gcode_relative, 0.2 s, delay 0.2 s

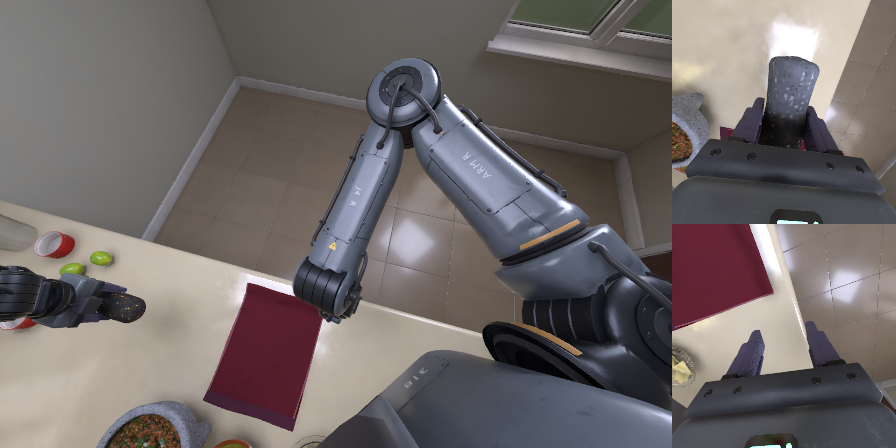R 236 -61 183, 1 0 -100, 50 -87 1, 59. L 551 381 232, 5 4 -100, 62 -79 0, 54. Base. Camera 205 -33 839, 29 -21 -93, -59 -81 0

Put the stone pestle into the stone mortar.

T2 G91 G1 X0.0 Y0.0 Z0.0 A0.0 B0.0 C0.0 S44.0
M100 (base) 0.2 -1.3 0.9
